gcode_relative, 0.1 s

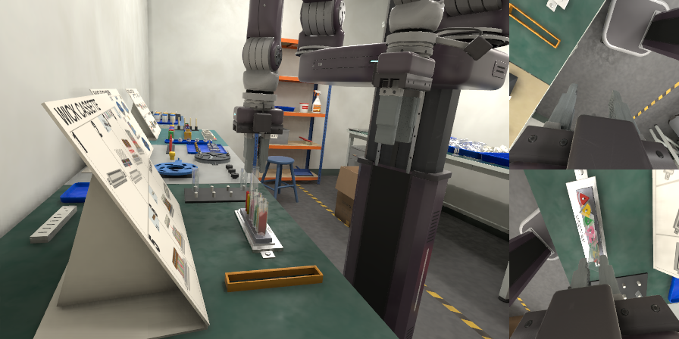R 367 -47 132, 0 0 -100, 92 -38 0, 18. L 267 192 232, 0 0 -100, -100 -8 0, 50. Base. Camera 746 456 284, -58 -78 -24, -81 59 6

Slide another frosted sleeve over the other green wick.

T1 G91 G1 X0.9 Y0.4 Z-0.8 A0.0 B0.0 C0.0 S14.7
